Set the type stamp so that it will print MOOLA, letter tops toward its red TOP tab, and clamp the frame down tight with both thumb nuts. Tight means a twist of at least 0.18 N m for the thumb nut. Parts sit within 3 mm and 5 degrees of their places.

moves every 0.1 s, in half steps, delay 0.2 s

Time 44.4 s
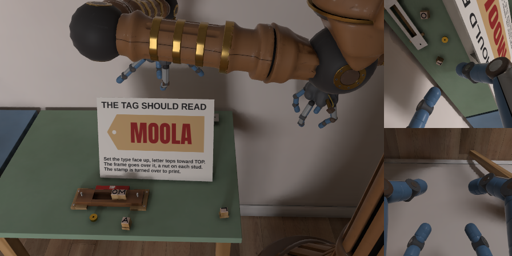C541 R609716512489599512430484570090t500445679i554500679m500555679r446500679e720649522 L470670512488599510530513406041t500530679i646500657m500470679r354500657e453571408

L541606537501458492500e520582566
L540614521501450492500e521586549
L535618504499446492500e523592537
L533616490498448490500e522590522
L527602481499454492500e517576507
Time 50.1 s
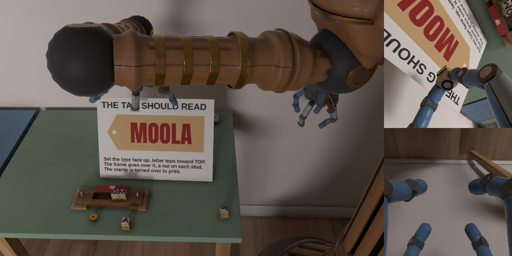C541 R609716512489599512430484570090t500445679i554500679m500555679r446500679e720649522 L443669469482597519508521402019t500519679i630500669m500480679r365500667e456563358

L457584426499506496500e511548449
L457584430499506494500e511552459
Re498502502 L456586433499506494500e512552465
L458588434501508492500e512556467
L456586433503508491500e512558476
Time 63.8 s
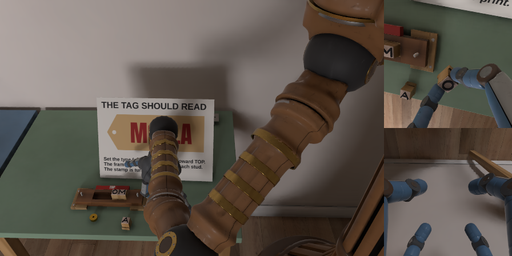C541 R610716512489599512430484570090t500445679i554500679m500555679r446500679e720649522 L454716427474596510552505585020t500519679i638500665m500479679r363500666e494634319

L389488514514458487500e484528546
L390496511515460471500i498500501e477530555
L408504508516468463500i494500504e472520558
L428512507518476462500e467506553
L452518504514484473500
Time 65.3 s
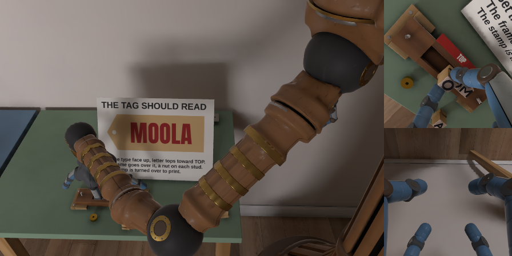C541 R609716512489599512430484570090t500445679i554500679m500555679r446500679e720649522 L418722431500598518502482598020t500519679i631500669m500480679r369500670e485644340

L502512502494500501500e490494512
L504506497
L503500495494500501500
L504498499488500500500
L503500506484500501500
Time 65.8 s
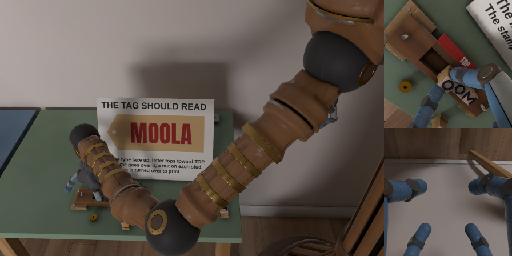C541 R609716512489599512430484570090t500445679i554500679m500555679r446500679e720649522 L418726431500599513502487599020t500519679i631500669m501480679r369500670e484643342

L503504508484500501500
L505506507486500500500
L505506505492500501500
L506506501
L506504499
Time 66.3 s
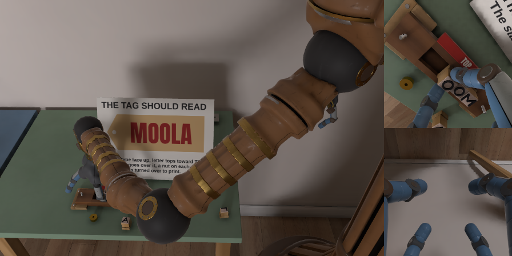C541 R609716512489599512430484570090t500445679i554500679m500555679r446500679e720649522 L418728432499600500502500600020t500519679i631500669m501480680r369500670e479641348

L504502499
hold
hold
Lt500497499m499505498r495500497
Lt500499499m500502499r498500499
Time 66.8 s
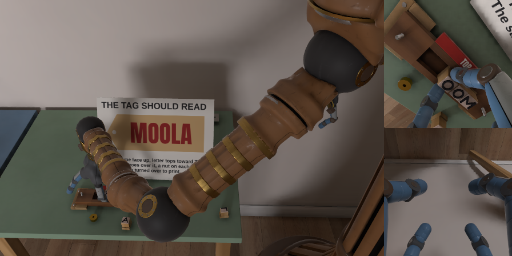C541 R609716512489599512430484570090t500445679i554500679m500555679r446500679e720649522 L419729432499600500502500600020t500519679i631500669m501480679r369500670e479642348

Lt500501500m500499500r501500500
Lt500501500r502500501
Lt500502500m500498500r502500502
L504498499t500503500m500498500r503500502
Lt500506500i503500498m500494500r500500501
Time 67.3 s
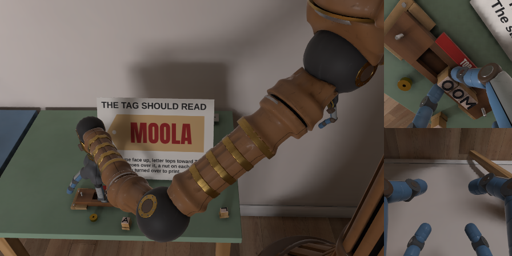C541 R609716512489599512430484570090t500445679i554500679m500555679r446500679e720649522 L419729432499600500502500600023t500521679i631500669m501478680r369500669e479642348

Lt500509500i509500494m500492500r491500493
Li512500491m499493499r487500490
Lt500504499i511500492m499496499r493500495
Li507500494r494500495
Li504500496r495500496
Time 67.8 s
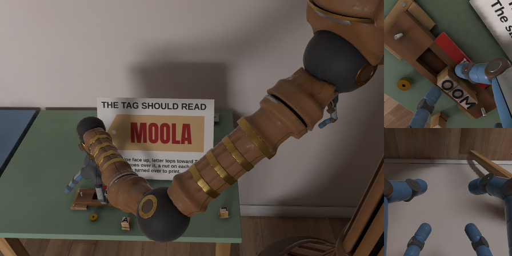C541 R609716512489599512430484570090t500445679i554500679m500555679r446500679e720649522 L419729432499600500502500600040t500530679i641500662m500470679r363500665e479642348

L502494500r493500494
L504476499i502500498e493488495
L512456498501502504500r496500496e495484483
L541450491504516511500r498500498e518492452
L574454485505530519500e539498424
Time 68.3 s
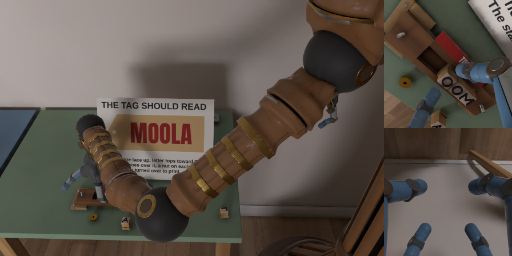C541 R609716512489599512430484570090t500445679i554500679m500555679r446500679e720649522 L421723432496600500504500600040t500530678i646500657m500470679r356500659e479640346

L600464478505540528500r497500497e553498411
L614474478503544530500e561494410
L620482479499546527500e553486422
L620488479493548519500r496500496e537476435
L618492479490550510500e518464450
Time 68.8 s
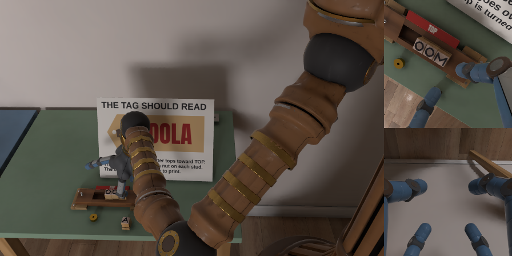C541 R610716511489599512430484570090t500445679i554500679m500555679r446500679e720649522 L449715427472596509543504590040t500530678i646500657m500470679r357500660e494638322

L614494478486550502500e502456463
L614498476486548499500e493456475
L615500475485548497500e485456482
L616502477484550491500e473458497
L614506478483550483500e463460511
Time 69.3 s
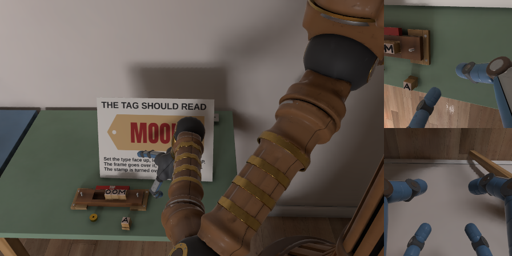C541 R609716512489599512430484570090t500445679i554500679m500555679r446500679e720649522 L478714421473596511577515563040t500530678i646500657m500470679r357500660e496627312

L610510478479548471500e448462529
L606512481478546465500e437464546
L595516483483540475500e429458557
L580522484491532485500e444470551
L557524488497522492500
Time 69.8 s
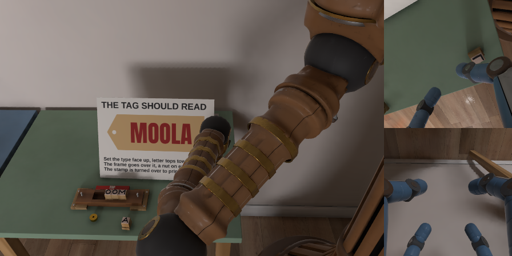C541 R609716512489599512430484570090t500445679i554500679m500555679r446500679e720649522 L511717415497600501598502518040t500530678i646500657m500470679r357500660e482616320

L535524492497514496500
L519514495
hold
hold
L500500500
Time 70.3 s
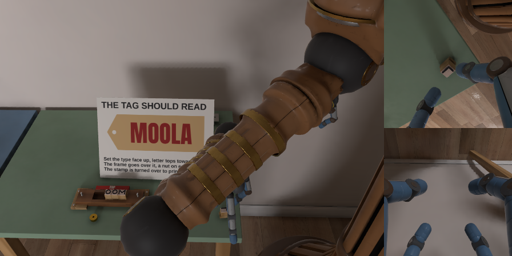C541 R609716512489599512430484570090t500445679i554500679m500555679r446500679e720649522 L517721414500600500600500509040t500530678i646500657m500470679r357500660e479617324

hold
hold
L502516498
L502534498
L502540500
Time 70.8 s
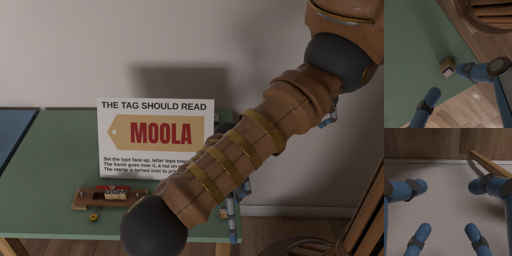C541 R609716512489599512430484570090t500445679i554500679m500555679r446500679e720649522 L517724414500600500600500509040t500530678i646500657m500470679r357500660e479618324

L500536500
L502524500
L502512498
L502504498
hold
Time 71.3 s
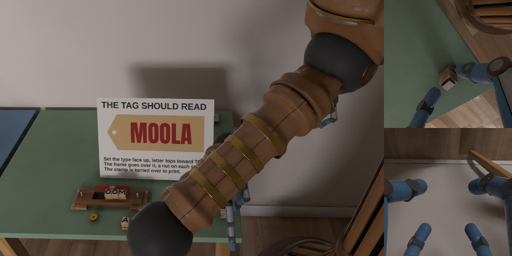C541 R609716512489599512430484570090t500445679i554500679m500555679r446500679e720649522 L517732414500600500600500509040t500530678i646500657m500470679r357500660e481623325

hold
Lt500498500m500502500r497500498
Lt500496500m500504500
hold
Lt500496500m500504500
Lt500496500m500505500
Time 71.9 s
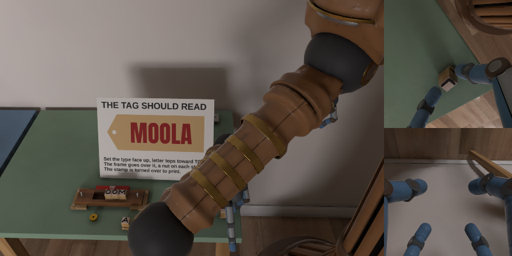C541 R609716512489599512430484570090t500445679i554500679m500555679r446500679e720649522 L517732414500600500600500509034t500527678i646500657m500473679r355500658e481623325

Lt500496500
Lt500496500m500505500
Lt500496500m500505500
Lt500496500m500505500
Lt500496500m500505500
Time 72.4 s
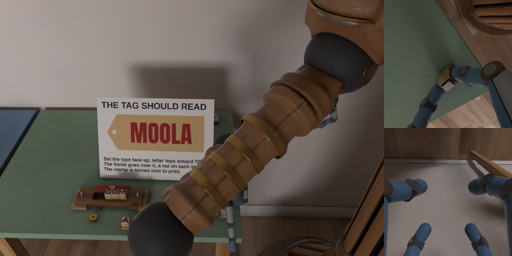C541 R609716512489599512430484570090t500445679i554500679m500555679r446500679e720649522 L517732414500600500600500509022t500521679i646500657m500479679r354500658e481623325

Lt500498499i498500502m500504498r501500501
Lt500498498i494500505m500505496r507500506
L502496500i493500506
L498478500t500495498i492500506m500506497r508500506
L488458500i493500506r508500506e486468499
